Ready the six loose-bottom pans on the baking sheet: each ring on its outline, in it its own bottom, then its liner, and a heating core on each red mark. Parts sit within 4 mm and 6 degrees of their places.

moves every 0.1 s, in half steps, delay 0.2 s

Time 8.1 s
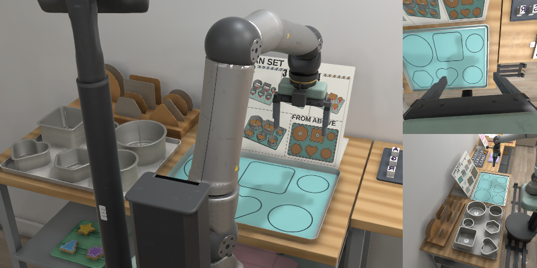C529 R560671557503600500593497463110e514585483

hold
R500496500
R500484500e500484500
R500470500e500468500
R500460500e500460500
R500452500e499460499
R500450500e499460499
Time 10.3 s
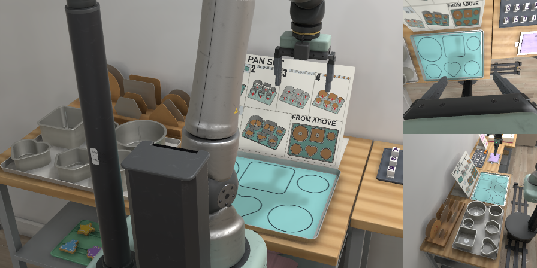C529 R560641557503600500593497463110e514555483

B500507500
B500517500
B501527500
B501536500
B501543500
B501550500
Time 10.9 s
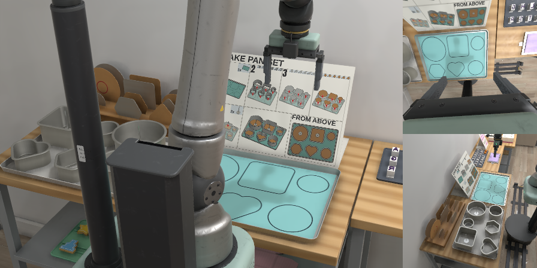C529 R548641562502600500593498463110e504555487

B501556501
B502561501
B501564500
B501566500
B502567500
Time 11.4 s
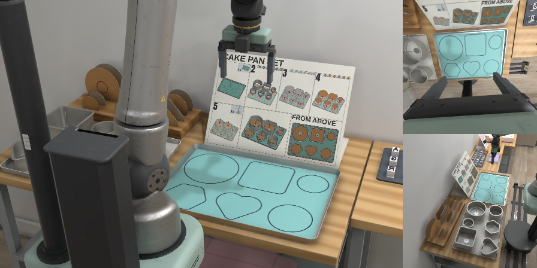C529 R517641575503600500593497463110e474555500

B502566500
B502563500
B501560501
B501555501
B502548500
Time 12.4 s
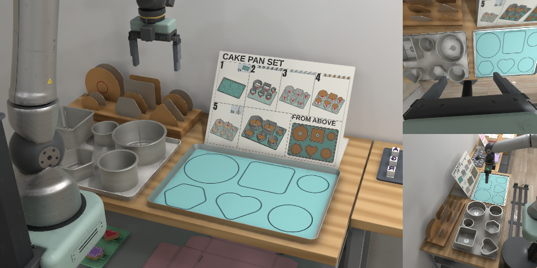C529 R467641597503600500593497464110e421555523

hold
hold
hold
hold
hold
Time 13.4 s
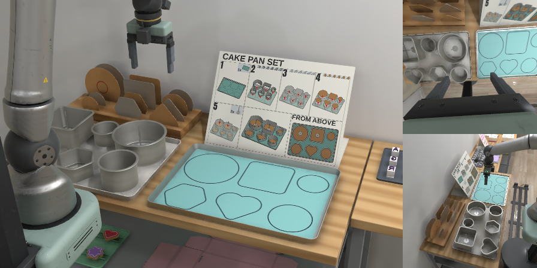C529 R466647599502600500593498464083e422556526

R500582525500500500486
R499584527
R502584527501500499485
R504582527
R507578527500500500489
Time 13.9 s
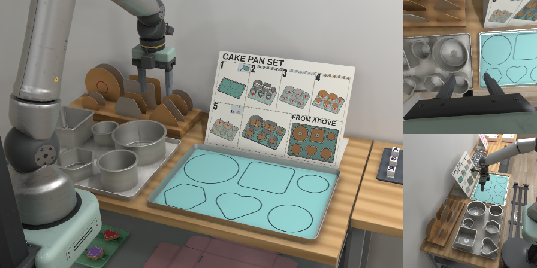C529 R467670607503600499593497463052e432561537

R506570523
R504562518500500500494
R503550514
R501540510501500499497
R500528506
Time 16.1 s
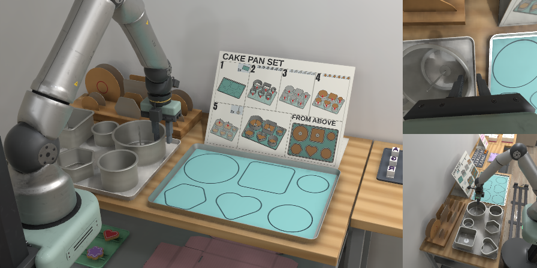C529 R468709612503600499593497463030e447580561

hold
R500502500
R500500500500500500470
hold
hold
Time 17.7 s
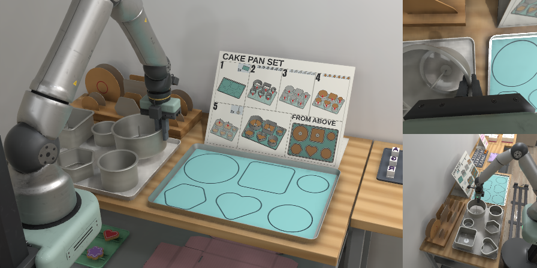C529 R468701612503600500593497463008e443573555

R503412492
R530430484
R558454476
R576480471e531504480
R585498468
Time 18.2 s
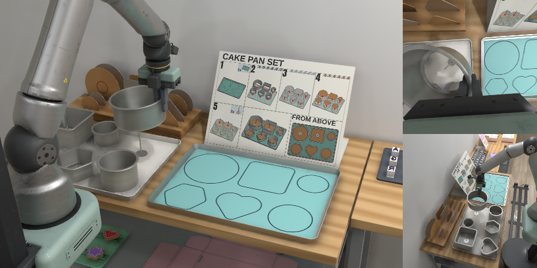C529 R472678610503600500593497464008e439566543

R592504464
R590504460
R585510457
R582520460
R578536467
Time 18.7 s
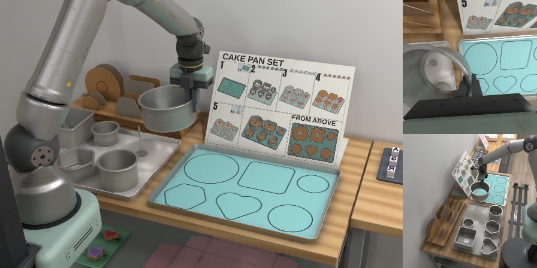C529 R497677600503600500593497463008e450569540

R573548471
R564552473
R554550474
R541550484
R528552491
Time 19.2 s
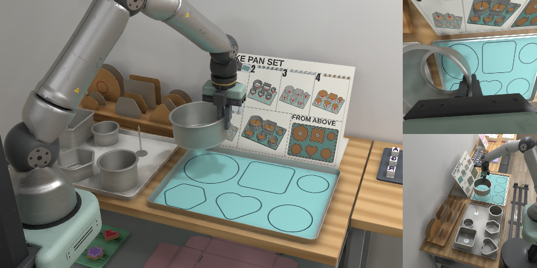C529 R518691590503600500593497463008e463579541

R514550497
R503544497
R500532500
R499520501
R499508501
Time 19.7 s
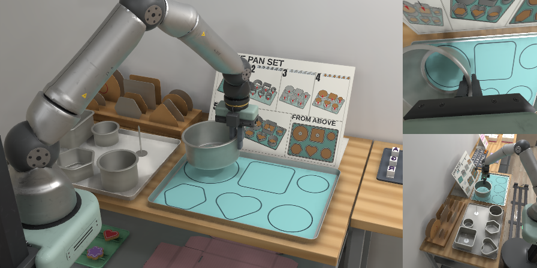C529 R522703589503600500593497463008e470586544

hold
hold
R497508500501500504500
R497516500503500508500
R499520501503500511500
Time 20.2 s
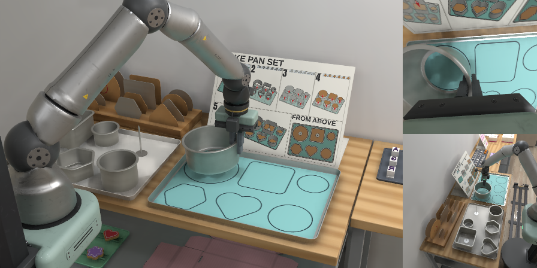C529 R522705589503600500593497463008e471587544

R497520503501500510500
R497520500501500507500
R497516500
R500512500
R500512500
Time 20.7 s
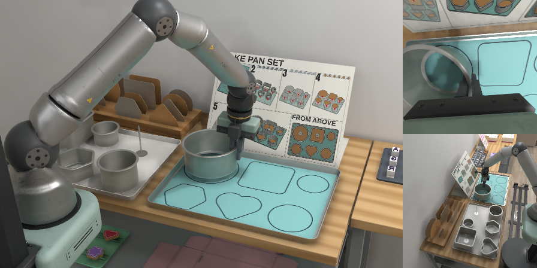C529 R521711589495600501593505463008e475591543

hold
hold
R500500500
hold
hold
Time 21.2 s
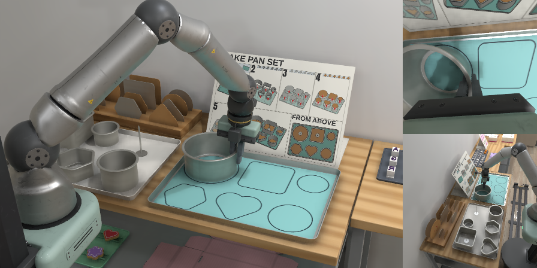C529 R521713589495600502593505463008e476592544

hold
hold
R501500499
hold
hold
hold
R500500500500500500523
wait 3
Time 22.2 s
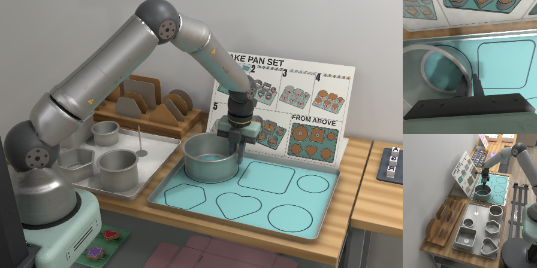C529 R521713589495600502593505463031e476592544

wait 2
R500486500
R500468500
R499450499
R496434499
R493418501500502500500
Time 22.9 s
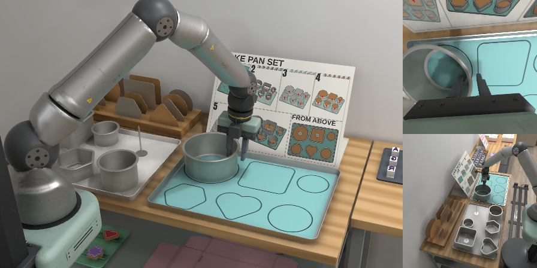C529 R521706589495600502593505463031e473589542

R486414506500506500500
R456434516500514500500
R425460524499524501500
R411482530499530501500
R410494532500532500500
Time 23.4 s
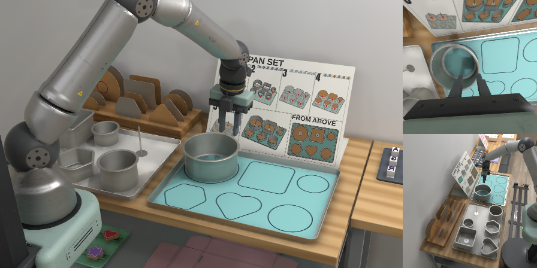C529 R509687593496600502587505451031e461577540

R408498530500530500500e453472507
R407498529500530500500
R411500527500530500500
R410504529500530500500
R410502532500532500500
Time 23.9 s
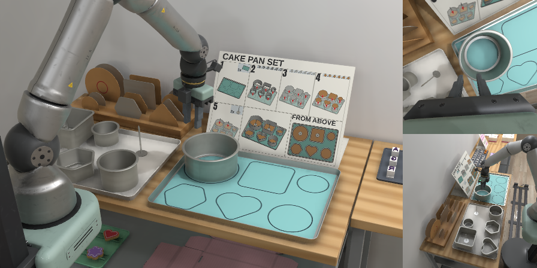C529 R486687600497600504570505429031e447569543

R405500536501532501500
R401500534501530501500
R400500533499530501500
R400500530500532500500
R401502529500532500500
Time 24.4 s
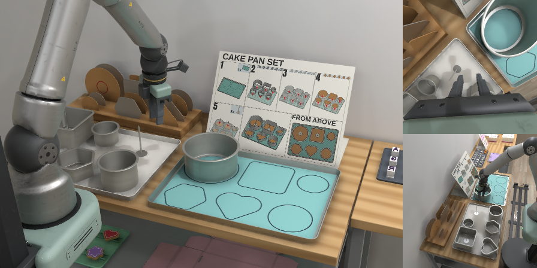C529 R457687610498600504543505410031e433565547

R403502530500530500500
R405504533500530500500
R405502533500532500500
R405502530500532500500
R404498529500530500500
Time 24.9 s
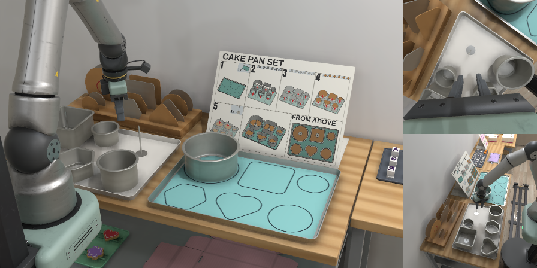C529 R430688619500600505514505401031e419564552

R404496529501530501500
R405496530501532501500
R410498532500532500500
R410502532500530500500
R408506530500530500500e455518523
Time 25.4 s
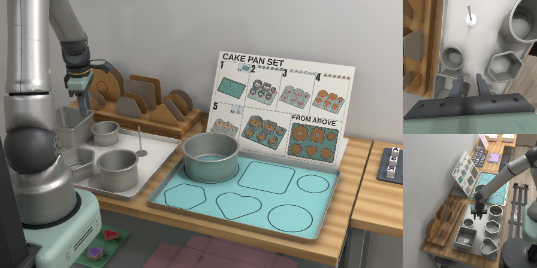C529 R406687626501600505487505401031e405566556

R410514529500530500500
R417526524500528500500
R442548519500520500500
R469566511501510501500
R489568506
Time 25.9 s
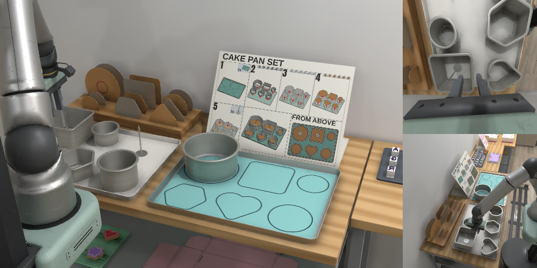C529 R384694633503600504462504408031e392573564

R499558501
R501554499
R500550500
R499538501
R500524500
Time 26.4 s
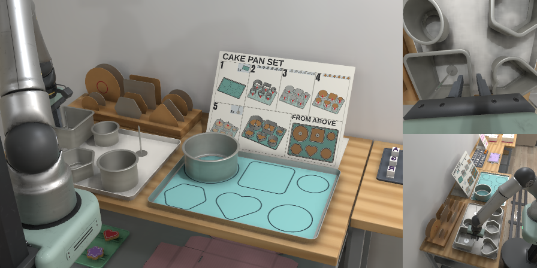C529 R382710633502600504461505408031e388581573

R501510499
hold
hold
R500500500500500500470
hold
hold
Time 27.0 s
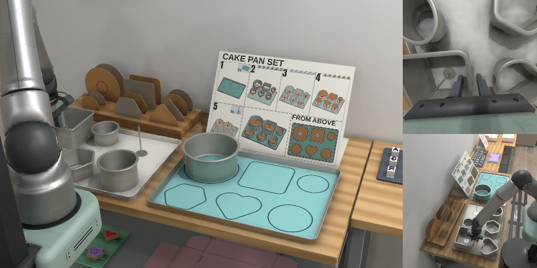C529 R382713633502600504461505408019e388583575

hold
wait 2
R499486499
R499472499
R500452497
R501434499
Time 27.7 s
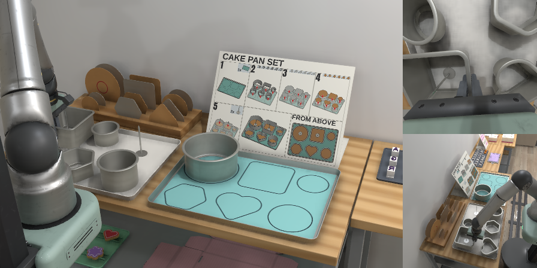C529 R382711633502600504461505408007e388581573

R501416499
R501406499e515458450
R503402500
R511408497
R541436487
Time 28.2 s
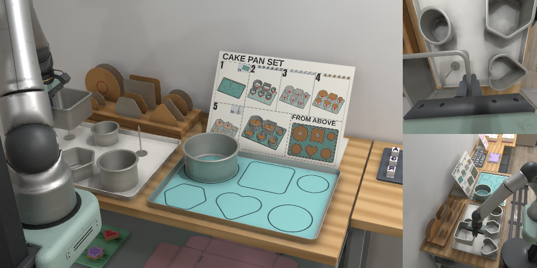C529 R382687633502600504461505408007e392570561

R571468474
R585488468
R586496467
R587498463
R589498461501500499500
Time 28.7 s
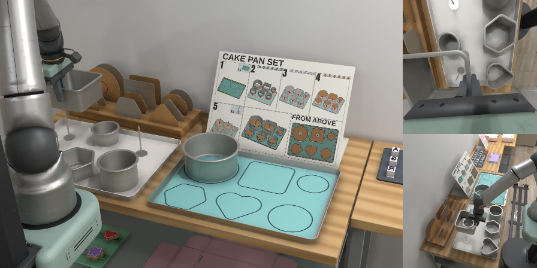C529 R398678627502600504461505408007e400563551

R590500460
R590504460
R590504460
R589502461
R589500464
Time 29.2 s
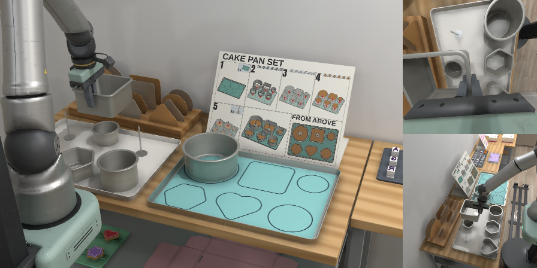C529 R426679615502600505461505408007e409560544

R590500466
R589500464
R586500461
R583500461
R586502461
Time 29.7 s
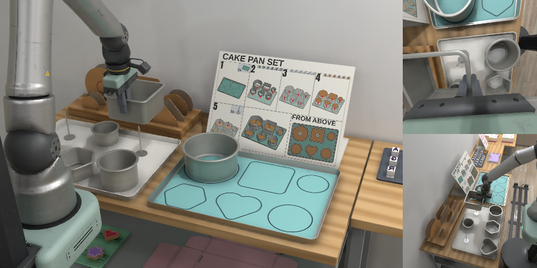C529 R448679606502600505461505408007e417560541

R589500461
R590496460
R592496461
R593500463
R593504463
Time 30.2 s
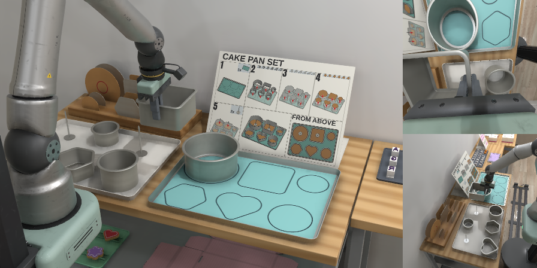C529 R476679594502600505461505408007e426561541

R592504461503500500500
R592504464
R590504466
R589502464
R590498460e554520494
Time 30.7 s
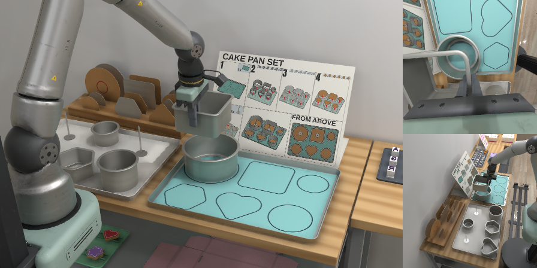C529 R501680583501600505461505408007e439565543

R590496460
R590498463
R587498463
R582500463500498500500
R568514469
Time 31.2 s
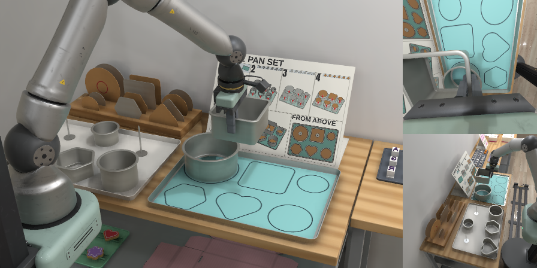C529 R526680573501600505461506408007e454572542

R551532477
R527548487
R510558496
R501562499
R500560497
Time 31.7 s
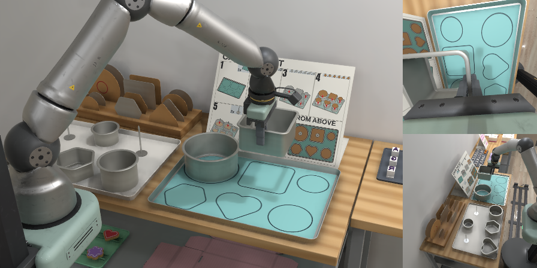C529 R538690567501600505462505408007e465581543

R497556497
R496548499
R496536499
R497520500
R499508501
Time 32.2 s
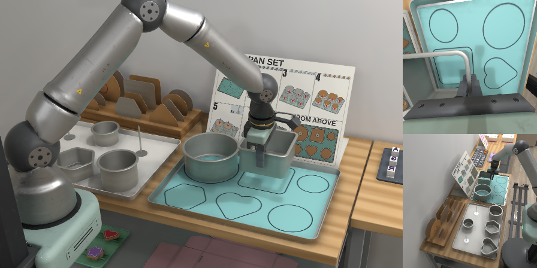C529 R538704567501600505462505408007e470587545

R499502501
hold
R500498500
hold
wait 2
R501498499
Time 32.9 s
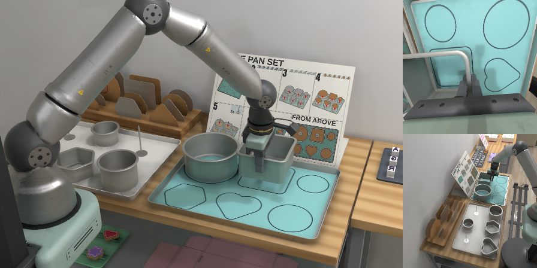C529 R537706567501600505462505408007e470587545

hold
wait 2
R500508500
R500516500501502499500
R501520499
R501520499
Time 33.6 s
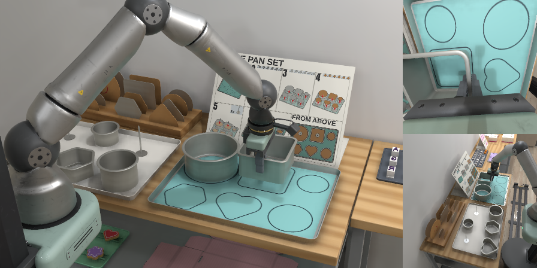C529 R538707567501600505462505408007e471588545

R501518501
R503514503
R501508501
R500508500
hold
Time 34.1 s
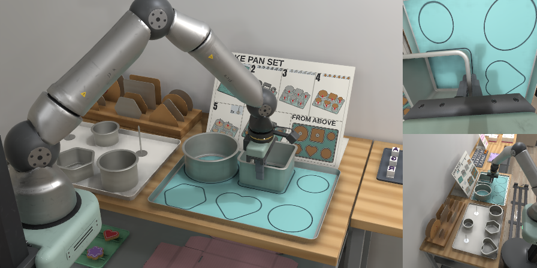C529 R538712567502600505461506408007e473591546

hold
hold
R499500499
R496500499
R496502499
hold
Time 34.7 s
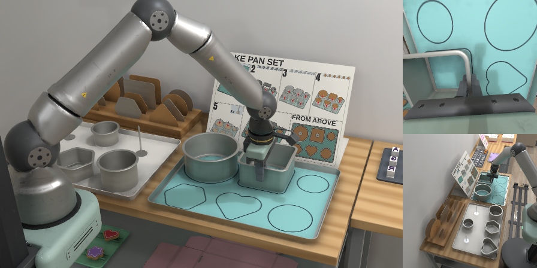C529 R538713567502600505461506408007e473591546

R500502500
hold
hold
R500504500500500500523
hold
hold
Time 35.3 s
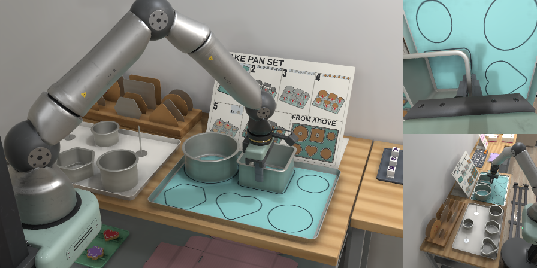C529 R537713566503600505461506408012e473591546

hold
hold
hold
R500486500
R500470500
R499452499
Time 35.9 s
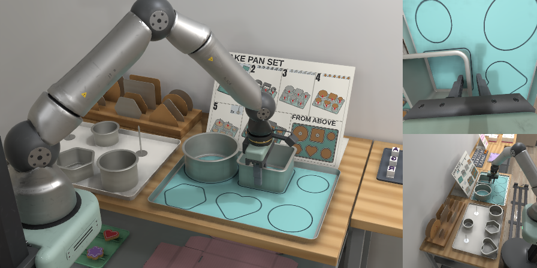C529 R537713566502600505461506408030e473590546

R499436499
R490422504
R476418510
R452440520
R431468530
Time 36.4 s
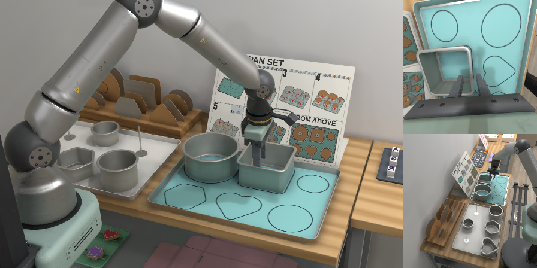C529 R535694567503600505461506408030e464580543

R421488540
R417496544
R417498547
R417496550
R418498548
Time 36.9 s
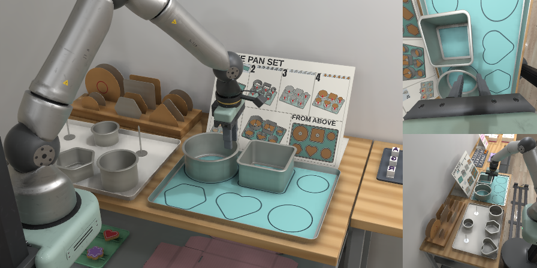C529 R511690580503600505461506408030e449571546

R420502547
R418504546499498501500
R417504547
R418502546
R420500544
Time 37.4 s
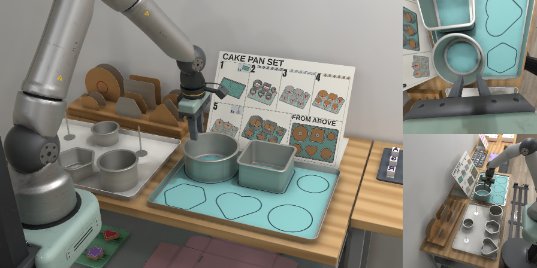C529 R488690593502600505462505408030e437567549

R418498546
R415498546
R413500546
R410504546500498500500
R413504546
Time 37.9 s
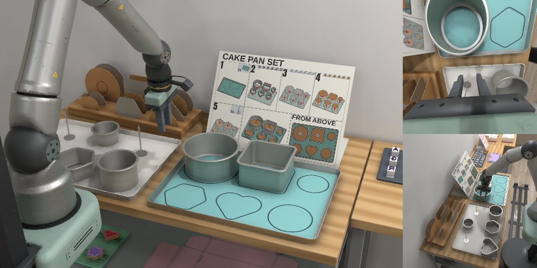C529 R467690604502600505462505408030e425566552

R415500546
R415500546
R415500546
R415502543e469506514
R417502541
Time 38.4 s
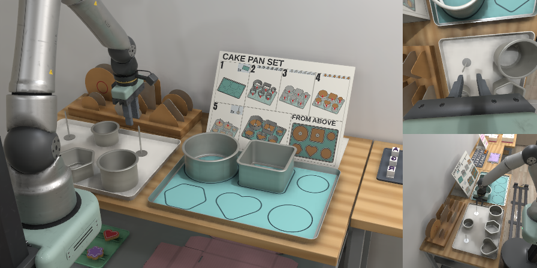C529 R440691618502600504463505407030e413566556

R415502546
R414506544500498500500
R428530536
R448558527
R472572514
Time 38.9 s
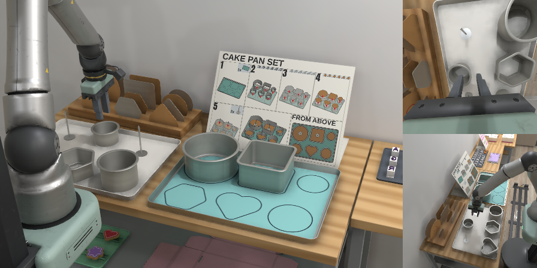C529 R420694628503600504464505407030e403570563

R490572504
R501564501
R503558503
R501550501
R503542503
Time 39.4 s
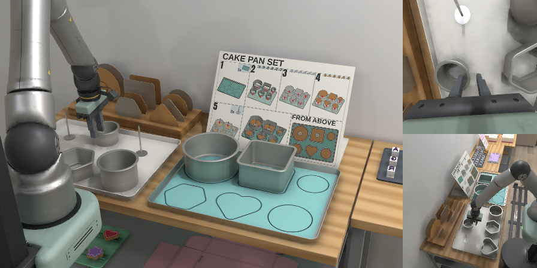C529 R416714630502600504464505407030e402580575

R503532503
R501522501
R500510500
hold
hold
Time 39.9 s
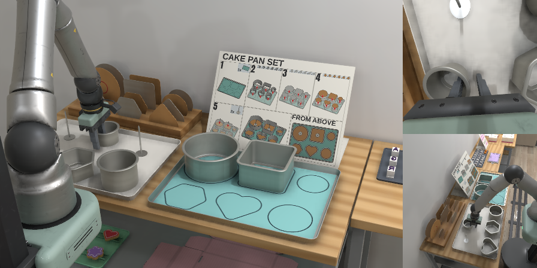C529 R416720631502600505464505407030e403585580

R501500501500500500488
R503500503500500500470
hold
hold
hold
hold
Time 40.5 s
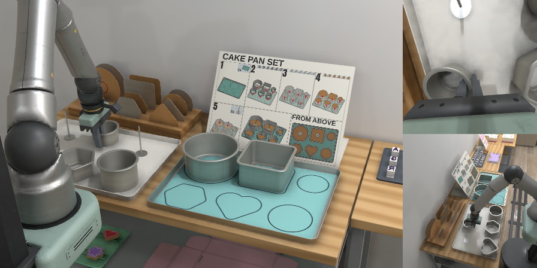C529 R417720631502600505464505407009e403585580

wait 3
R500486500
R500470500
R499452499
R499436499
R499418501
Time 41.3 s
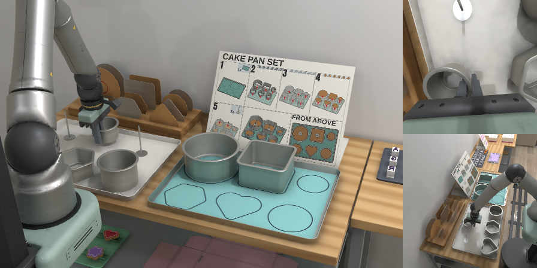C529 R417712631502600505464505407009e403581576

R501408501
R506406497
R518410490
R547440479
R571472469
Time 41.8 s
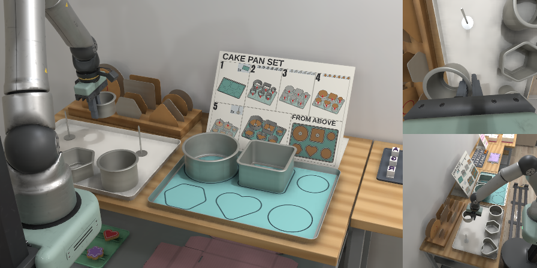C529 R420688630502600505464506407009e402569561

R583492464
R587498460
R590500460
R592500461
R592500461
